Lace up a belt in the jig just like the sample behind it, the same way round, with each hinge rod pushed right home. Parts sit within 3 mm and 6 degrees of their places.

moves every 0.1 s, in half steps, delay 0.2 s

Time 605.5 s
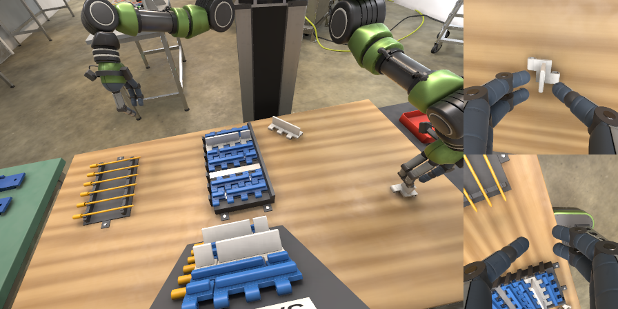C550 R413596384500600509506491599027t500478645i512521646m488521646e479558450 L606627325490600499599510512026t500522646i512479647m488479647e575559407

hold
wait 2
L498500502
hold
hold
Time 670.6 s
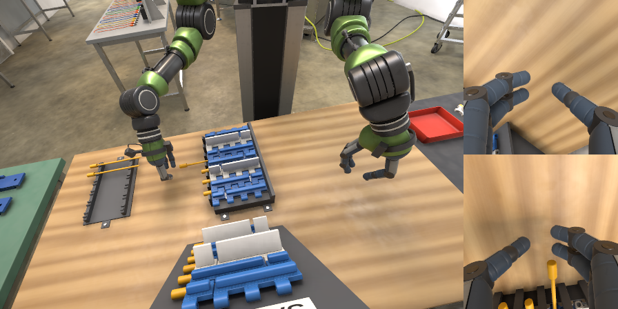C550 R435634348499600509483491598024t500479645i512520646m488520647e465560440 L566614326493600506576509436025t500522645i512480646m488479647e573560419

R547498508
R557498511
R563498514
R565498514
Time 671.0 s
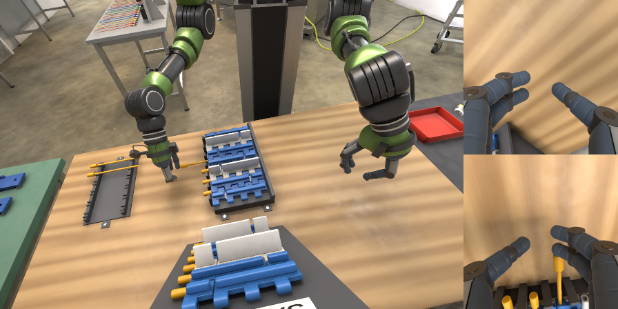C550 R442634348499600509483491598024t500479645i512520646m488520647e465560441 L566614326493600506576509436025t500522645i512480646m488479647e573560419

R565498512
R559498511
R547498508
R534498507
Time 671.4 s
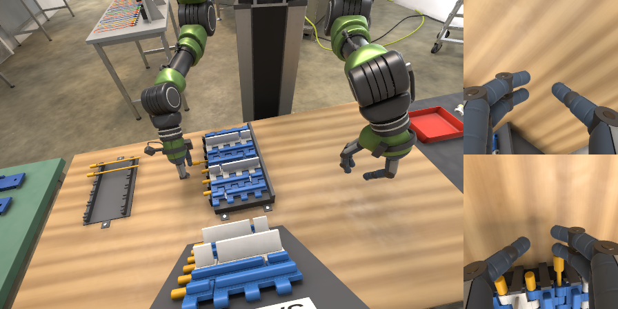C550 R451634349498600509483491598024t500479645i512520646m488520647e465560444 L566614326493600506576509436025t500522645i512480646m488479647e573560419

R522500506
R514500505
hold
hold
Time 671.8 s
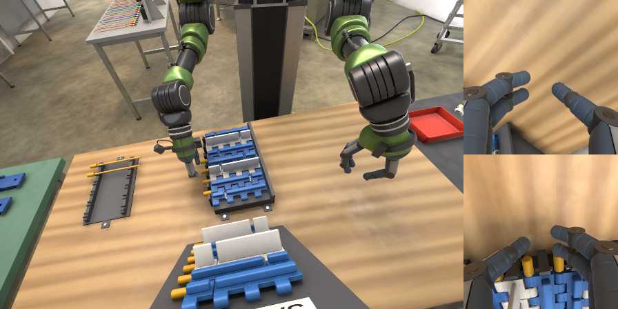C550 R456634350499600509483491598024t500479645i512520646m488520646e465560446 L566614326493600506576509436025t500522645i512480646m488479647e573560419

hold
R494498501t500504500i500496500m500496500
R484494499t500505500i500495500m500495500
R476478500
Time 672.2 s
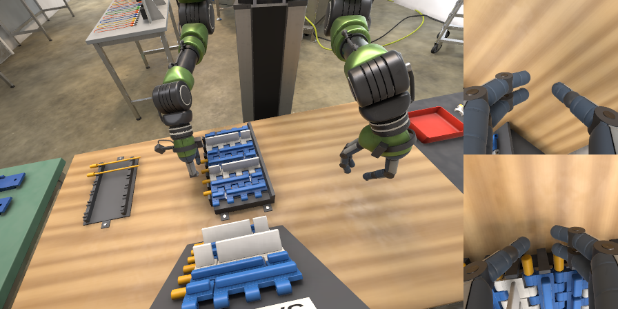C550 R456634350499600509483491598023t500480645i512519646m488519647e465560447 L566614326493600506576509436025t500522645i512480646m488479647e573560419

R466464499t500503499i500498499m500498499
R437466504t500505498i500496499m500496499
R407478506t500501500i500499500m500499500
R379492509t500503499i500497499m500497499
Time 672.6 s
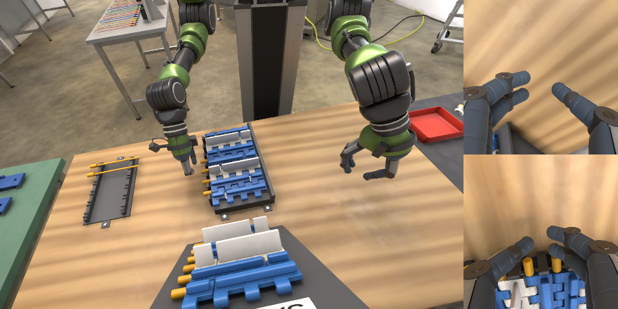C550 R451630350499600509483491598013t500485645i512515646m488515646e465560446 L566614326493600506576509436025t500522645i512480646m488479647e573560419

R365500508t500503499
R359504509t500498501i500501501m500501501
R359506509
R357506509
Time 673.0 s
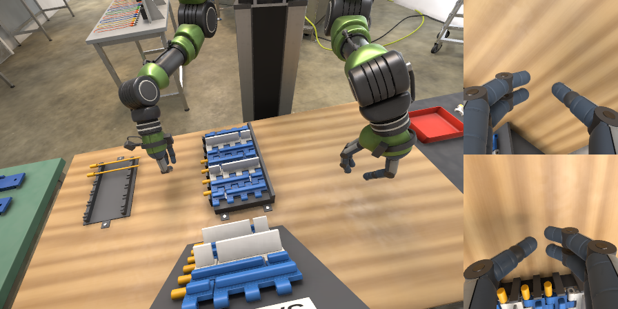C550 R434629351499600509483491598008t500488644i512512645m488512645e466560443 L566614326493600506576509436025t500522645i512480646m488479647e573560419

R359506509
R359506509
R358506511
R359506509
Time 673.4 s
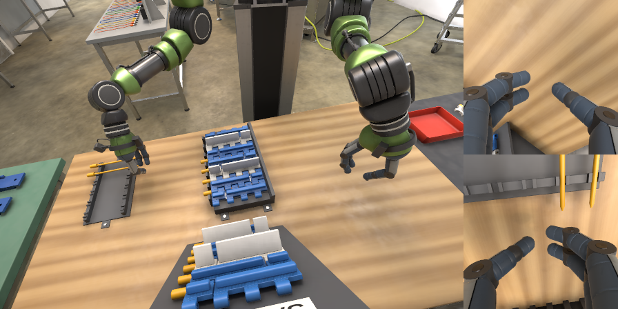C550 R408631352499600509483491598013t500484645i512515647m488515647e459560431 L566614326493600506576509436025t500522645i512480646m488479647e573560419

R361508510
R375510509
R393516508
R429520506
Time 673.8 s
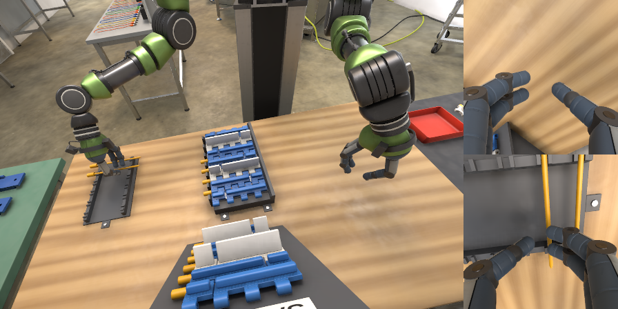C550 R389632353499600509483491598013t500484645i512515647m488515647e450558424 L566614326493600506576509436025t500522645i512480646m488479647e573560419

R463522505
R490518503
R500512502
hold
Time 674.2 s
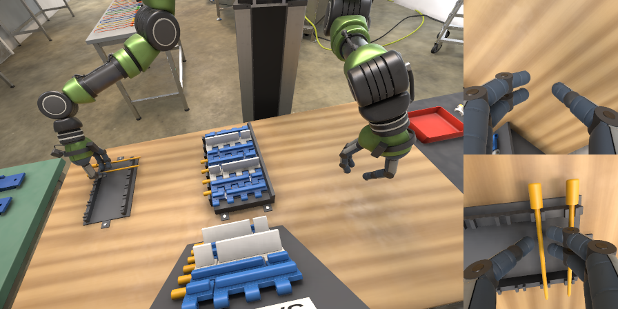C550 R377636354499600509483491598013t500484645i512515647m488515647e439555418 L566614326493600506576509436025t500522645i512480646m488479647e573560419

hold
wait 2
R502496502
R502498502
R502500502
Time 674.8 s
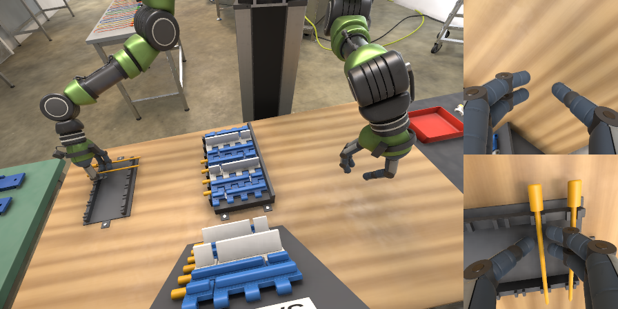C550 R377637354499600509483491598013t500484645i512515647m488515647e439555418 L566614326493600506576509436025t500522645i512480646m488479647e573560419

hold
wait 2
Rt500503500i500497500m500497500
Ri500496499m500496499
Ri500496499m500496499
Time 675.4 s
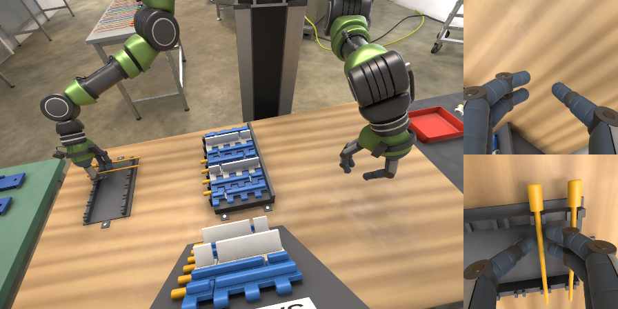C550 R377637354499600509483491598012t500484645i512514647m488514647e439555418 L566614326493600506576509436025t500522645i512480646m488479647e573560419

Rt500503500i500496499m500496499
Rt500504500i500496499m500496499
Ri500496499m500496499
Rt500504499i500496499m500496499
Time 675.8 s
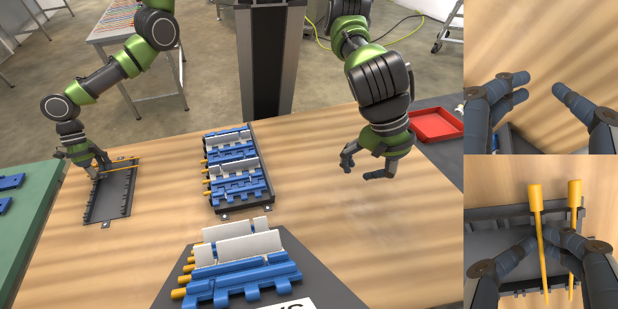C550 R377637354499600509483491598005t500488645i512510646m488510646e439555418 L566614326493600506576509436025t500522645i512480646m488479647e573560419

Rt500506498i500496498m500496498
Ri500495498m500495498
hold
Rt500506497
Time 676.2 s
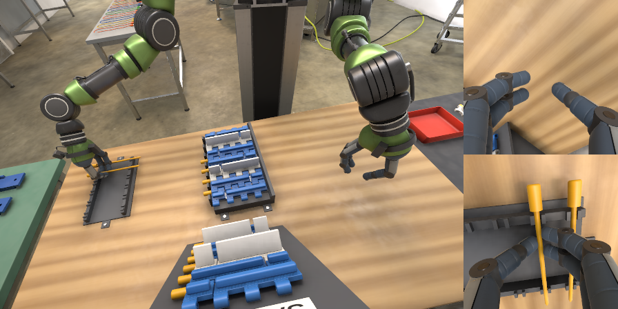C550 R377637354499600509483491598002t500489646i512508645m488508645e439555418 L566614326493600506576509436025t500522645i512480646m488479647e573560419

hold
hold
R502494500
R502490500
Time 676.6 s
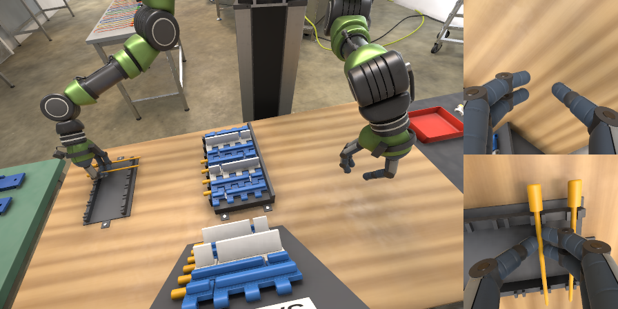C550 R377637354499600509483491598002t500490645i512508645m488508645e439555418 L566614326493600506576509436025t500522645i512480646m488479647e573560419

R502484502
R504478502
R516474503
R535474507
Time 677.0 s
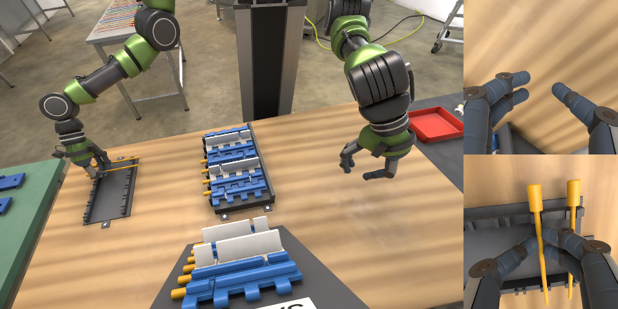C550 R377635354499600509483491598002t500490645i512508645m488508645e440555418 L566614326493600506576509436025t500522645i512480646m488479647e573560419

R567482510
R599490515
R627496519
R643500523
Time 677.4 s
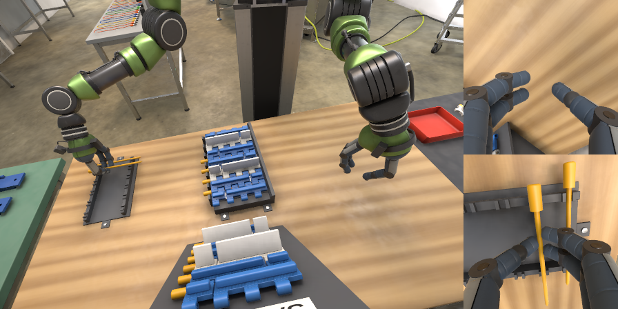C550 R385632355499600509483491598002t500490645i512508645m488508645e447557423 L566614326494600506576509436025t500522645i512480646m488479647e573560419

R650500524
R651502522
R647502521
R639504521
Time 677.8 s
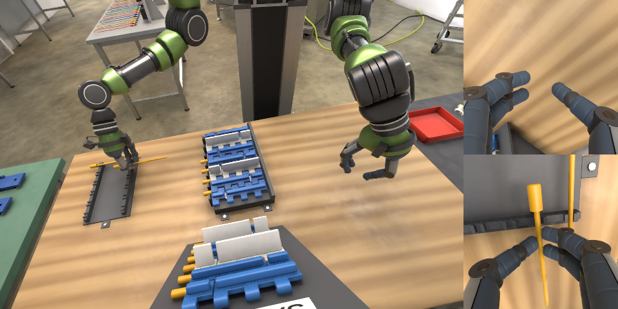C550 R408632358498600509483491598002t500490645i512508645m488508645e462560435 L566614326493600506576509436025t500522645i512480646m488479647e573560419

R617506519
R591508516
R555506511498500500500
hold
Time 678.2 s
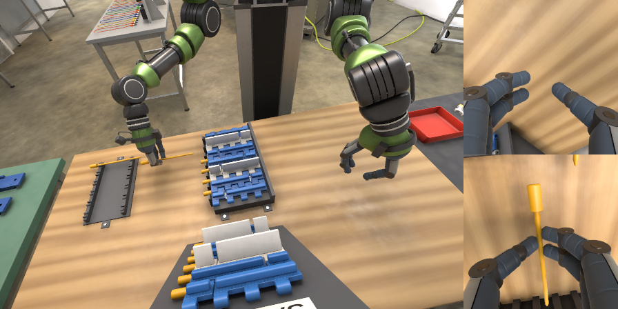C550 R427633360498600509483491598002t500490645i512508645m488508645e468560444 L566614326493600506576509436025t500522645i512480646m488479647e573560419

R510500503
hold
hold
hold
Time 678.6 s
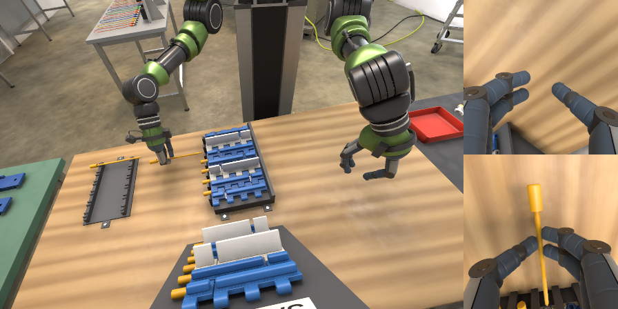C550 R432634361498600508483492598002t500490645i512508645m488508645e470559448 L566614326493600506576509436025t500522645i512480646m488479647e573560419

R506500503
R514500503
R520500506
R526498506
R532498507
R541500508
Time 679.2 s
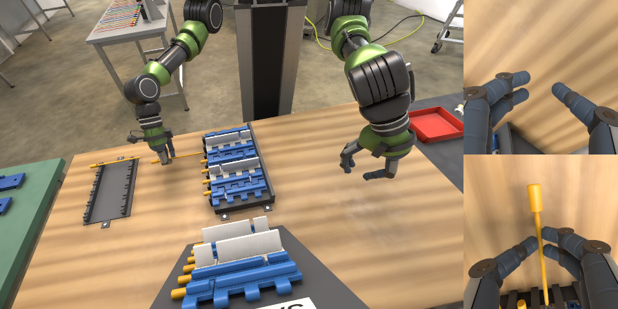C550 R434634362498600508483492598002t500490645i512508645m488508645e470559450 L566614326493600506576509436025t500522645i512480646m488479647e573560419

R555500511
R567500514
R577498515
R581498517
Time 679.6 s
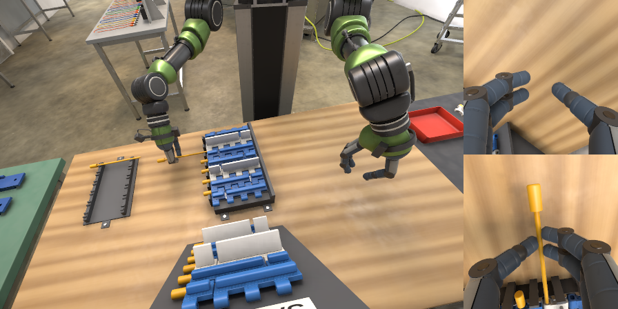C550 R440634363498600508483491598002t500490645i512508645m488509646e470558454 L566614326493600506576509436025t500522645i512480646m488479647e573560419

R573498515
R561500514
R539500508
hold
